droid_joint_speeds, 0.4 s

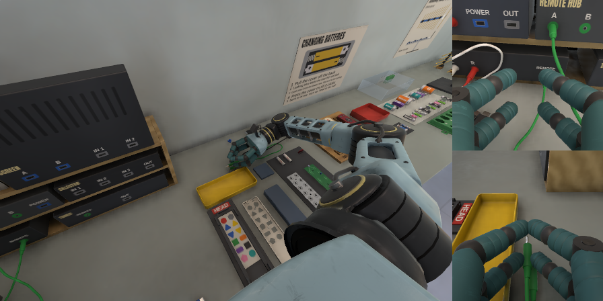R joints 22 74 -44 72 154 -79 -22, 431 -354 860, 17 92 -35, 98 -18 0, 0, tips 18 -5 131, 19 7 131, -19 10 131, -19 -11 132. L joints 42 93 -82 138 -32 -45 -159, 471 297 919, 95 -8 -31, -9 -100 0, 19, tips 19 18 131, 19 -18 131, -19 -18 131, -19 18 131. Torso joints 657. Base. Head -40 46. Camera 114 -52 1359, 53 -45 -72, -64 -77 0

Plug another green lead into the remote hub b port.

[-0.12, 0.08, 0.00, 0.14, 0.08, 0.10, -0.07, 1.00, 0.000, 0.000, 0.000, 0.000, 0.000, 0.000, 0.000, 0.000, 0.000, 0.000, 0.000, 0.000, 0.00, 0.00, 0.00, 0.00, 0.00, 0.00, 0.00, 0.83, 0.000, 0.000, 0.000, 0.000, 0.000, 0.000, 0.000, 0.000, 0.000, 0.000, 0.000, 0.000, 0.000, 0.000, 0.000, 0.000, 0.00, 0.00]
